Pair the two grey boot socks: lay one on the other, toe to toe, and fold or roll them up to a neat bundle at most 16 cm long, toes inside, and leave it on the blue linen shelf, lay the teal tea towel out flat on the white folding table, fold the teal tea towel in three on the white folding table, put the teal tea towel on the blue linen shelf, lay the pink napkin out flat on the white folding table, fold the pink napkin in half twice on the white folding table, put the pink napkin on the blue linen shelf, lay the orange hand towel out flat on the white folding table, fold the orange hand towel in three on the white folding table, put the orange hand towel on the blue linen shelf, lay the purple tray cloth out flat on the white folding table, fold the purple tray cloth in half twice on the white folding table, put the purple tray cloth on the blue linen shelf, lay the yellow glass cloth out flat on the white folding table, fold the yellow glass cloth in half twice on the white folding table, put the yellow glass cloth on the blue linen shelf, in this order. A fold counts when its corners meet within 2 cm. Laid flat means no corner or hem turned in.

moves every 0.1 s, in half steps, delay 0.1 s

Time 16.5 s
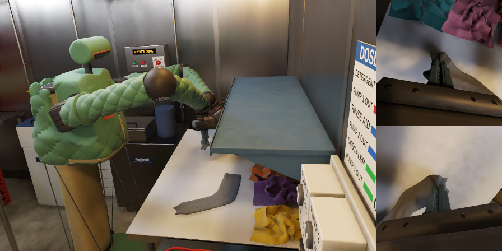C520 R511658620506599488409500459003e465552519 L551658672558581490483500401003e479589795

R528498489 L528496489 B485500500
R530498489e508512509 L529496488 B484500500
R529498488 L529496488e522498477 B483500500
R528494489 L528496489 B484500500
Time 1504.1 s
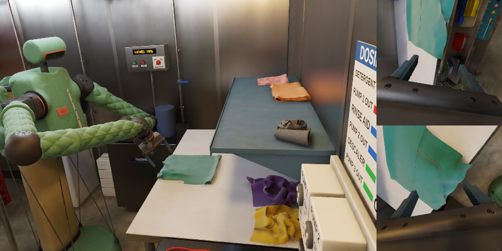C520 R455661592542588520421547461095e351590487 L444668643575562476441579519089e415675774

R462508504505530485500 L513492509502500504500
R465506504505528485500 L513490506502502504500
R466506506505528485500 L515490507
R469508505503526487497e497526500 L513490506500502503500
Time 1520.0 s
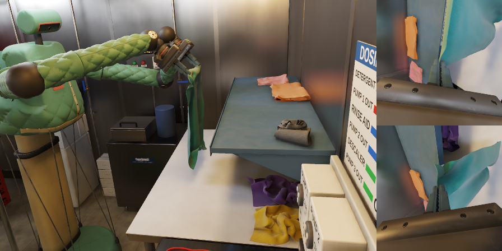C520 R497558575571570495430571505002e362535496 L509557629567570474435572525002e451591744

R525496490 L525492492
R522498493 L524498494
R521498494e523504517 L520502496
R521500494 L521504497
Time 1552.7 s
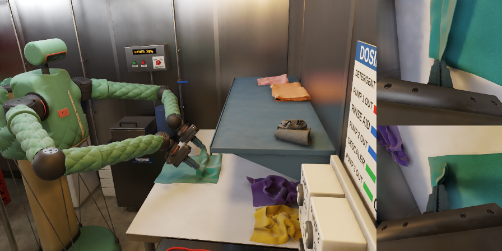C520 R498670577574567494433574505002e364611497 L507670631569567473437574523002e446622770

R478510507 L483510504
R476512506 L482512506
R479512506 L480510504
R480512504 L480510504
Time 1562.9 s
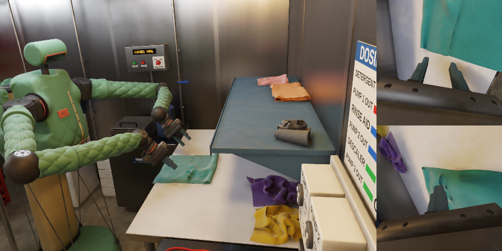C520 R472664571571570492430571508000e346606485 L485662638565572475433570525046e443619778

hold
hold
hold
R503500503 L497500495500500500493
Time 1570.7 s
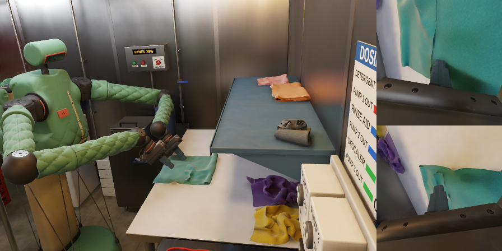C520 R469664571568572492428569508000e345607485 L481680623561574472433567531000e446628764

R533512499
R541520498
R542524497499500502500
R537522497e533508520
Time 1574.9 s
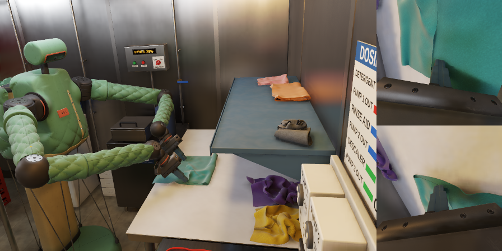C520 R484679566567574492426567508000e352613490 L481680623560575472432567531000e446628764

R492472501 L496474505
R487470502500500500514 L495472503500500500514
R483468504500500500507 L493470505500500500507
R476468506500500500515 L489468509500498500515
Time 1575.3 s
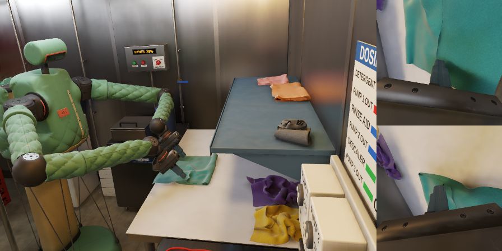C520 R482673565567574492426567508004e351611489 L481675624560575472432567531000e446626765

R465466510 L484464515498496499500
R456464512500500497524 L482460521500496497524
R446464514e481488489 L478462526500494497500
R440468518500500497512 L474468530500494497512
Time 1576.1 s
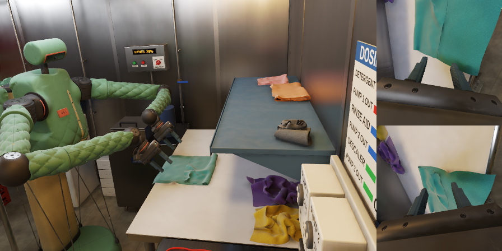C520 R461662570568573492428569508052e340607483 L472663633565572475432569525052e445621772

R440500518 L453500528500494497500
R436498516500500500511e480502493 L447496528500494497511
R440498518 L450496525500496497500
R446498514500500500504 L454496524500498497504
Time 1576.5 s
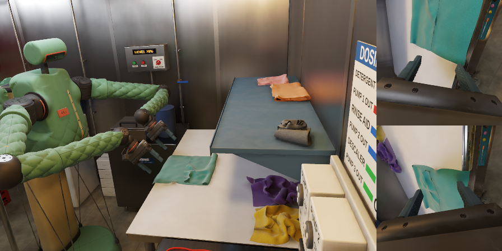C520 R448662574569572492428569508076e334607480 L461663639567571477433571523076e443622776

R460500510 L463498519498498499500
R472498508 L477498512
R485500505 L489498507500498500500
hold
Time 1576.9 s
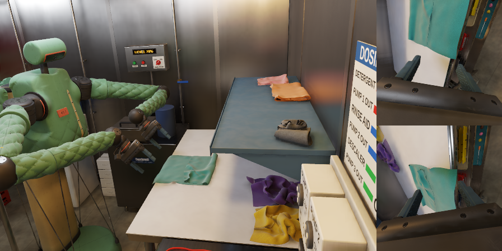C520 R440662576569572492428569508080e329608479 L455663642568570477433571521080e442624778

hold
hold
R499508504500500500504 L499510502500500500504
R502522507500500500505 L502524501501500498505
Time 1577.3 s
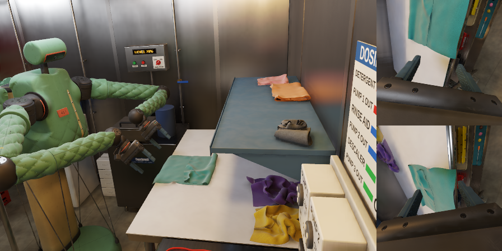C520 R440663576569572492428569509080e329608479 L455663642568570478433571521080e442624778

R503536508498500499500e518518507 L502536501e498516496
R502546510498500499503 L500546500498498499503
R505552510498500499500 L500554500498498499500
R508552509 L500552500500500497500
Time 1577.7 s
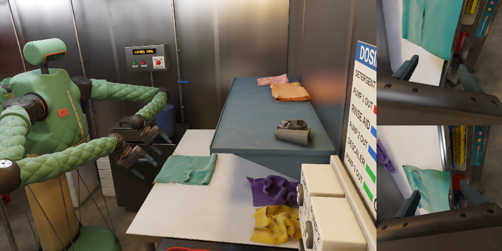C520 R441672577569572492428569508088e331612480 L455672642569570479434572520088e441627777

R508542509500500497500 L502542501500500497500
R509532508 L504532501500498497500
R514516502498500496500e515510507 L513516498498498496500e501506496
R520508496498500496505 L521508497498500496505
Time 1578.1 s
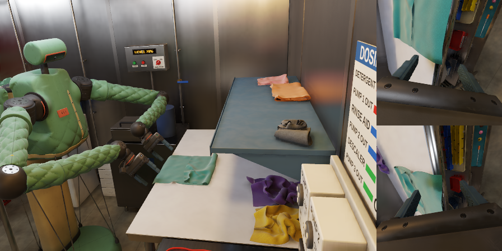C520 R443681578570571491429570508088e334618482 L457681642570568479435573520088e439633777

R528502492500500494500 L529502493498500496500
R531502492500500494500 L531502492498500496500
R525498492500500494500 L528500492498500496497
R518496494500500494491 L518498494498502496491
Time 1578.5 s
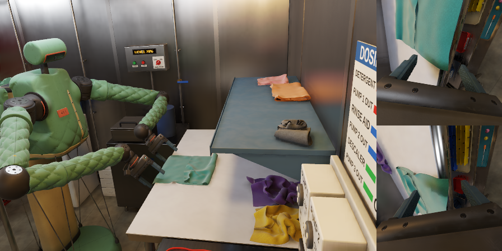C520 R449682577572568491432573508093e335619483 L463682640572566478437575519093e440633776

R507490498 L507494498500500494500
R499484502500500497483 L497488503500500494488
R493478502500500494500 L492480503498500496500
R492474503500500494488 L493470502498500496487
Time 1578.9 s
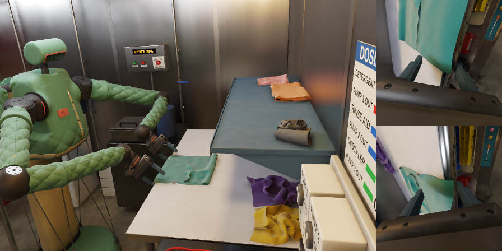C520 R451681576574566491434575508072e335620483 L464681639574563478440577519072e440633776

R490478502 L493474502498500496500
R493480502498500499489e504488498 L493480502498500499490
R493484502 L493484502
R493486502500500500491 L495488503500500500490
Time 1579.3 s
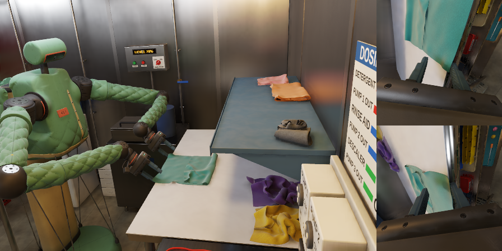C520 R449676576576565491436576507049e334618482 L463677639575562477441579518050e440632776

R493492502 L495490503
R492492503500500500493 L495492503500500500493
R492496503 L495496503
R493500502498500499494 L495500503498500499494
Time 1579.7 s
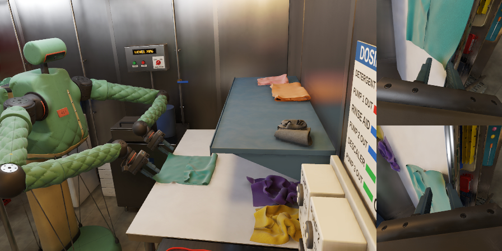C520 R448675576576565491436576507033e333617481 L462675640575562477441579518033e440631776

R494504500 L495502503
R496504502500500500493 L496506502500500500493e504498495
R496506502 L496506502
R494506500500500500489 L496506505501500498489
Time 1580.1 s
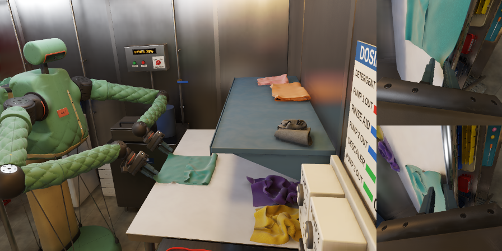C520 R447676576576564491436576507020e333618481 L462677640575561477441579518020e440632776

R493506502 L493508505
R490506505500500500492 L492508503500500500493
R490506505 L492508503
R493504502 L492506503
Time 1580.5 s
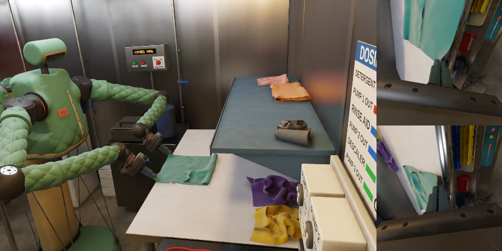C520 R446678576576565491436576507002e332619481 L461679640576561477441579518002e440632776

R494500500
hold
L497498503
hold
L499498502
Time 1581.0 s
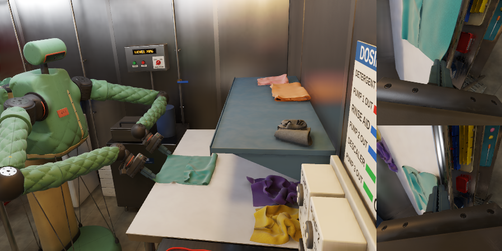C520 R445679576576565491436576507002e331619481 L460680641576561477441579518002e439633777

hold
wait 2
R502490501500500503500 L499490502500500503500
R502480501502500507500 L500482500502500507500
R503468503504500511500 L500468500504500511500
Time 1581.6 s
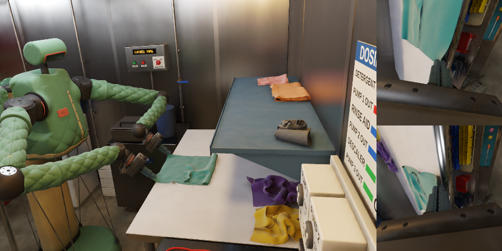C520 R446678576575566491435575507002e332619481 L460679641575563477440578518002e440633777

R504460501503500515500e523464501 L501460498503500515500
R507458501503500518500 L507454498503500518500
R508456499506500521500 L511452499504500520500e514462493
R513454498505500522500 L514450499506500521500
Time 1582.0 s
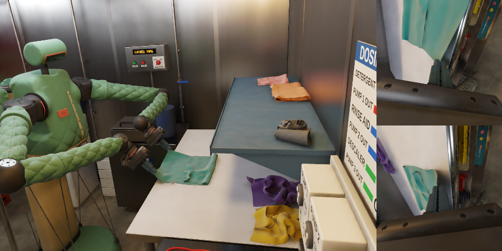C520 R447670576567574493427567509002e335612481 L461670640567571479432570520002e442628776

R515454497505500522500 L514456499506500521500
R518458497505500522500 L517458499505500522500
R525456495506500524500 L523454498506500524500
R526458494506500524500 L527456496505500525500
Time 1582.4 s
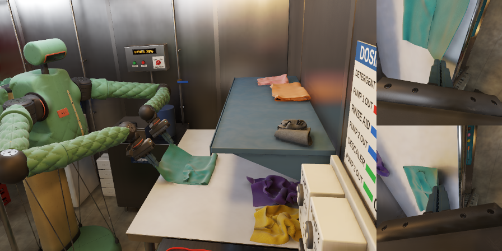C520 R451661575554584496416554512002e339604482 L465661639554582482421557523002e444620775

R526460494506500524500e540468518 L529458493505500525500
R525468495506500524500 L528466495506500524500
R526472494505500522500 L528472495505500522500
R529480493503500524500 L532480493505500522500
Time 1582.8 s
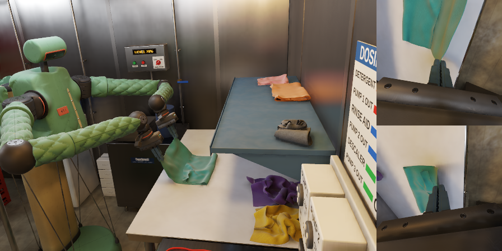C520 R457654573538593500408537514002e345596484 L472654638538591486412541525002e446612772

R535478493506500524500 L538478490506500524500
R535480493505500522500 L535482490506500524500
R531484492504500520500 L528484492504500520500
R521486497503500515500 L521486497502500513500
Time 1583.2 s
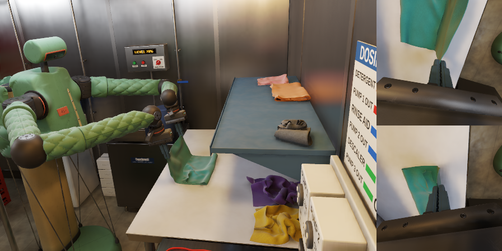C520 R465651571521598504403521515002e354594489 L480650636522597490406524526002e449610766

R513490500502500510500 L513490500502500510500
R506492502 L506494500
hold
hold
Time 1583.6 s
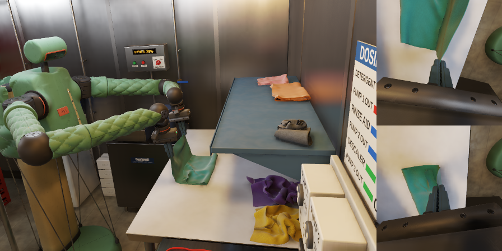C520 R468649571515599505402514515002e358593492 L483649635516598491405518527002e450609764

hold
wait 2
R500498500 L500500503
hold
hold
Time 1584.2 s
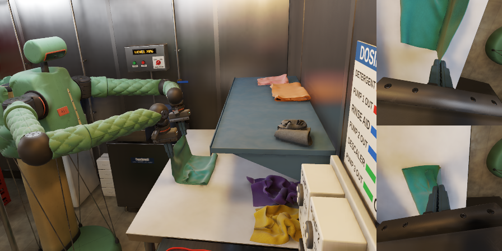C520 R468650571515599505402514515002e358593492 L483649635516598491405518527002e450609764

hold
hold
B502500500
B506501500
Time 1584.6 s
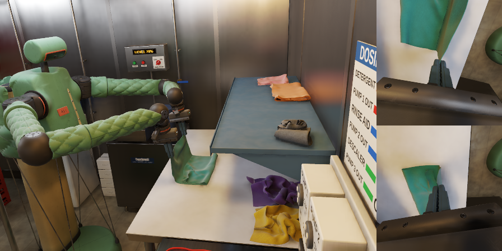C520 R468649571515599505402514515002e358593492 L483649635516598491405518527002e450609764

B512501500
B517501500
B521502501
B523502501
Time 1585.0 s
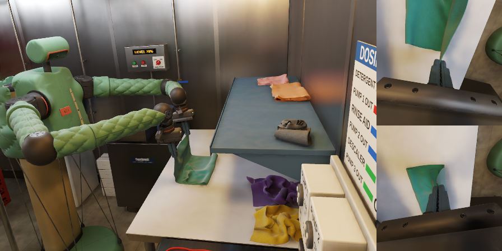C520 R474649569515599505402515515002e363593491 L489649634516598491405518526002e454610762

B524502500
B523502500
B520501500
B517501500
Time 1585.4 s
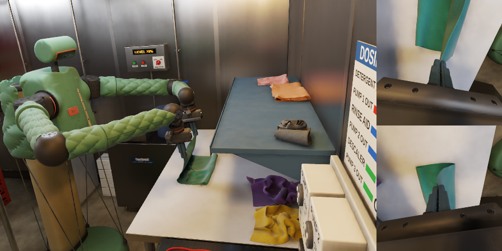C520 R484650567515599505402514515002e373593489 L499650632516598491405518526002e464609761

B512501500
B506501500
L496496502
hold
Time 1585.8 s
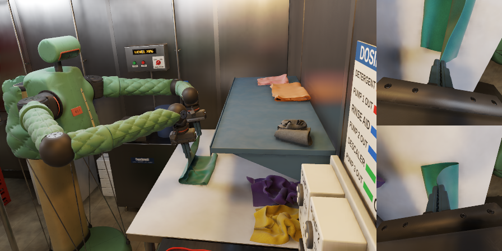C520 R488650566515599505402514515002e378593487 L503649631516598491405518526002e469609760

hold
hold
hold
hold
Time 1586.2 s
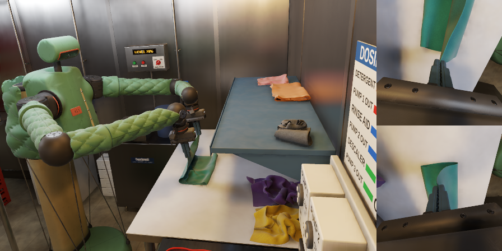C520 R488649567515599505402515515002e378593487 L503649631516598491405518526002e469609759

hold
hold
R500500500 L500498503
R504504498 L506502500
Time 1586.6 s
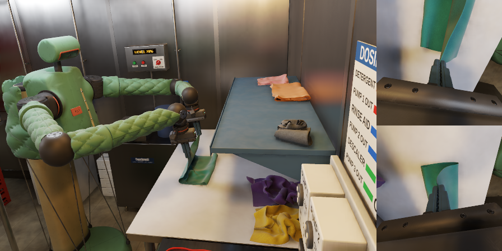C520 R488650567515599505402515515002e378593487 L503649631516598491405518526002e469609759

R513508498 L513508498
R518512497 L518512497
R521518497500500503500 L521516497502500501500
R522520495 L521518494
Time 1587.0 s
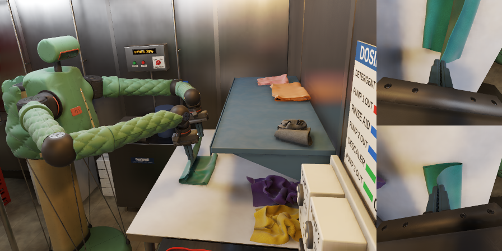C520 R491652566515599505402514515002e380594488 L506652630516598491405517526002e469610758

R522518495 L521518494
R522518495500500500500 L522518495499500502500
R522518495500500503500 L521520494
R521518497 L520520496502500501500
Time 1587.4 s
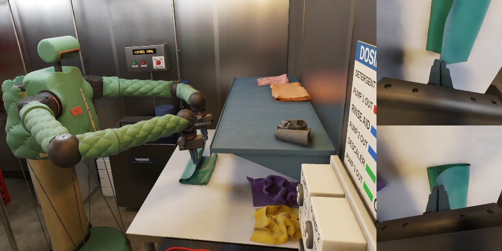C520 R497657564514599506402513515002e383596491 L512657629514599491405516526002e470612756

R521520497 L518522497502500501500
R521522494500500503500 L520524498500500503500
R520520496 L518524497500500503500
R518520497500500503500 L517522499500500503500
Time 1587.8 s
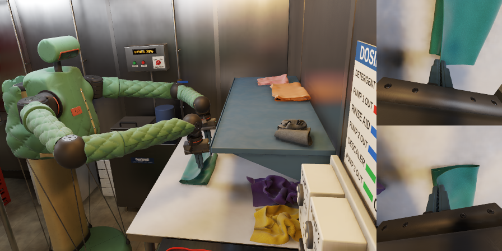C520 R502663563511599506402510515002e387599494 L516662628512599492405514527002e470615753

R517522496502500504500 L513522498500500503500
R515522497502500504500 L510522498500500506500
R515522497500500506500 L508522497502500507500
R514522499501500508500 L508520497502500507500
